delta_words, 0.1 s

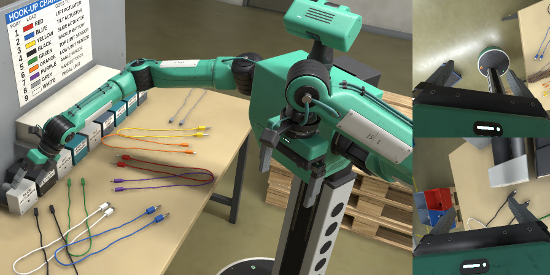R -492 1010 1179, -50 82 -29, 33 49 81, 110. L 197 565 705, 0 100 0, -60 0 80, 110. Base. Camera 1968, 4 56 83, 100 -8 0

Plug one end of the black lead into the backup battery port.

R right 8 down 19 away 11 tipaway 6 cw 10 tipright 7 L right 0 tipaway 0
